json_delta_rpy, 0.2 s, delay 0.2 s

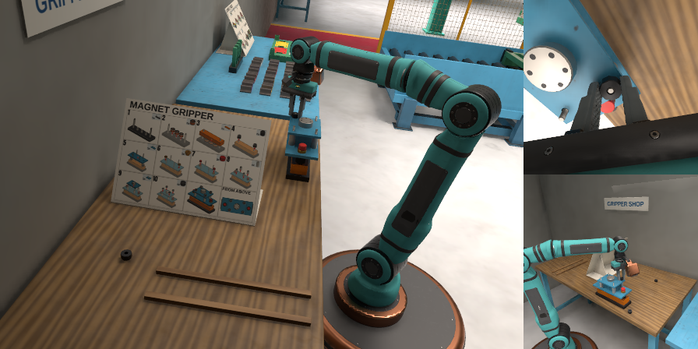R 387 -317 167, 0 0 -100, 87 -49 0, 24. Base. Camera 623 1075 745, -9 -85 -52, -99 4 11

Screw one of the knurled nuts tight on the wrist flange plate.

{"arm": {"rotation": {"roll": 0.0, "pitch": 0.0, "yaw": -9.7}, "grip": 0.00}}
